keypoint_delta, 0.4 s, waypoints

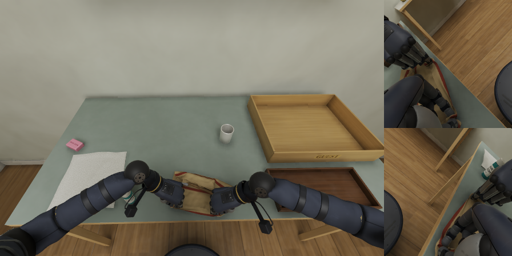R 100 660 167, 0 100 0, -100 0 -8, 0, tips 16 38 122, 17 54 122, 6 44 65, -10 40 58, -21 40 53. L -67 661 193, 0 100 0, -98 0 21, 0, tips 16 -38 122, 17 -54 123, 6 -44 65, -9 -40 58, -21 -41 53. Base. Head 0 49. Camera 674, 0 75 66, 100 0 0

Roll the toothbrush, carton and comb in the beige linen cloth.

R498501501506499500495499499t500494502i499509503m500500506r500501506l500499505 L502501500t500498500i500501500m500500500r499498499l501500499 B500500500
